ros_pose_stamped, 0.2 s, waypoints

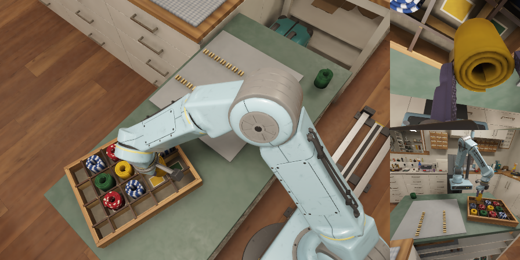R 557 136 143, 0 -1 -100, 47 -88 0, 53. Base. Camera 259 210 910, 34 -29 -89, -75 -66 -7
pose: {position: {x: 0.5567, y: 0.1357, z: 0.1432}, orientation: {x: 0.970, y: 0.245, z: -0.003, w: 0.003}}
gripper: {position: 0.0529}
base: {forward: 0.0000, left: 0.0000, turn_left: 0.000}

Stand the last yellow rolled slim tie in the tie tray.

pose: {position: {x: 0.5636, y: 0.1570, z: 0.1182}, orientation: {x: 0.970, y: 0.244, z: -0.002, w: 0.002}}
gripper: {position: 0.0461}
base: {forward: 0.0000, left: -0.0001, turn_left: 0.000}
